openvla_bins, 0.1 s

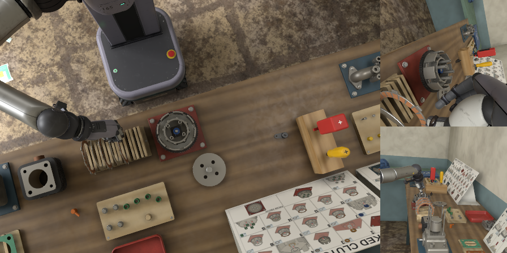R -216 34 970, 11 46 88, 95 -30 3, 6, tips 12 26 105, 13 52 105, 6 36 62, -8 34 56. Base. Camera 1122, 0 -11 -99

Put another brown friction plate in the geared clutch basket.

127 128 136 126 128 128 18 128 128 128 128 128 128 128 128 128 128 128 128 128 128 128
